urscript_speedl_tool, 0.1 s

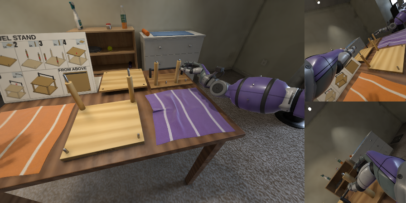R 171 234 569, -86 0 50, 50 -5 86, 47, tips 15 15 125, 22 78 125, 4 78 126, -13 78 122. L -437 147 153, 18 93 33, -43 38 -82, 29, tips 56 -104 74, 27 -143 97, 5 -153 102, -17 -145 98. Base. Head -12 40. Camera 350, 0 64 77, 100 0 0

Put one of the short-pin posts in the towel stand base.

speedl(in_tool([0.009, 0.004, 0.044, 0.00, 0.00, 0.00]), a=5) # right
rq_move(128) # right
set_thumb([0.000, 0.000, 0.000]) # right
set_index([0.000, 0.000, 0.000]) # right
set_middle([0.000, 0.000, 0.000]) # right
set_ring([0.000, 0.000, 0.000]) # right
speedl(in_tool([0.000, 0.000, 0.000, 0.00, 0.00, 0.00]), a=5) # left
rq_move(177) # left
set_thumb([0.000, 0.000, 0.000]) # left
set_index([0.000, 0.000, 0.000]) # left
set_middle([0.000, 0.000, 0.000]) # left
set_ring([0.000, 0.000, 0.000]) # left
set_base([0.000, 0.000, 0.00])
set_head([0.00, 0.00])
